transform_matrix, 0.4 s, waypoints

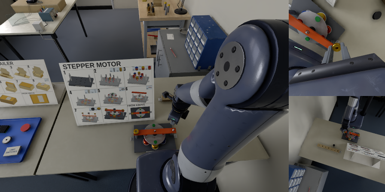R 308 -22 148, 0 0 -100, 82 -58 0, 25. Base. Head -3 53. Camera 14 149 758, 60 -4 -80, -6 -100 0
matrix: 0.577 0.816 -0.005 0.308 0.816 -0.577 -0.001 -0.022 -0.004 -0.003 -1.000 0.148; gripper: 0.025
base: 0.000 0.000 0.000
head: -0.061 0.924

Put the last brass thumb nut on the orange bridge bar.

matrix: 0.501 0.865 -0.014 0.277 0.865 -0.501 -0.002 -0.017 -0.009 -0.011 -1.000 0.140; gripper: 0.015
head: -0.059 0.924
